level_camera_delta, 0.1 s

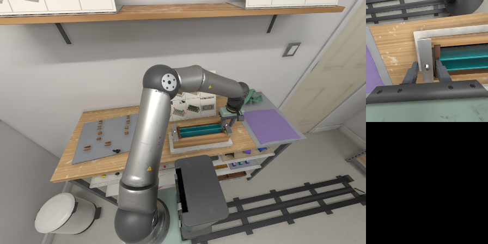R 241 551 473, 0 100 0, -99 0 -16, 40. Base. Head -100 48. Camera 1525, 0 74 67, 100 0 0

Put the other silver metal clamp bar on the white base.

R500499500500500500500 E500500
